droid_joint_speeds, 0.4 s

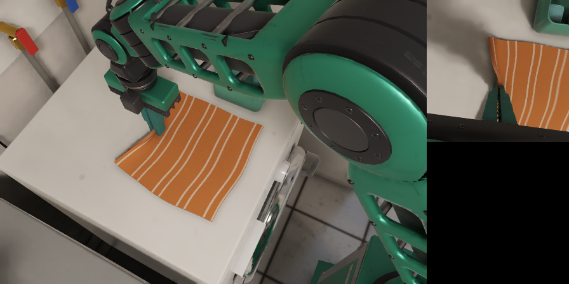R joints 2 28 -14 98 -12 54 -94, 849 -178 874, 0 0 -100, -100 2 0, 3. Camera 534 93 1527, 26 -40 -88, -88 -46 -5

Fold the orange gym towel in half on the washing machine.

[-0.07, -0.40, -0.07, 0.50, 0.08, -0.51, -0.12, 1.00]
